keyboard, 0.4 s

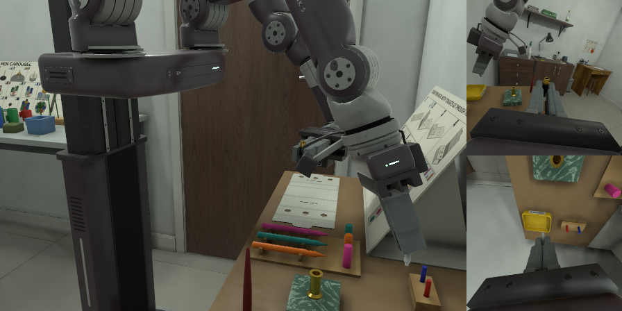R 221 238 420, 35 90 -24, 10 22 97, 5. L 127 196 654, -60 0 -80, -80 -1 60, 11. Camera 1170, 0 29 96, 100 0 0

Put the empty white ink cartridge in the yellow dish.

R> d14 f45 s33 k1 q1 j1 x5 L> x11
